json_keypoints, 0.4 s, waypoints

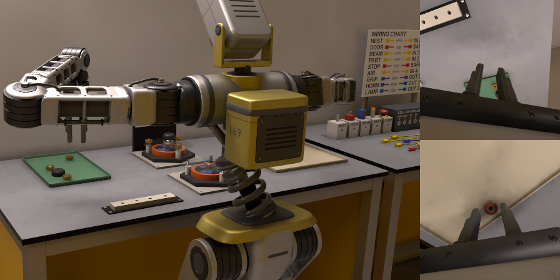R 467 -490 888, 0 0 -100, 50 87 0, 37. L 319 329 1021, 0 0 -100, 48 88 0, 25. Base. Camera -1112 825 1409, 82 -52 -25, -53 -85 4
{"right": {"points": [467.2, -490.8, 1008.3, 452.9, -514.9, 888.2, 481.2, -465.9, 888.3]}, "left": {"points": [318.7, 329.5, 1141.2, 330.0, 349.1, 1021.2, 308.3, 309.6, 1021.2]}, "base": [0.0, 0.0, 0.000]}

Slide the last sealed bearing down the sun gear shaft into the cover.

{"right": {"points": [467.9, -492.1, 1003.0, 453.9, -516.7, 883.0, 482.2, -467.8, 883.0]}, "left": {"points": [318.8, 329.7, 1141.1, 330.1, 349.2, 1021.1, 308.4, 309.8, 1021.1]}}
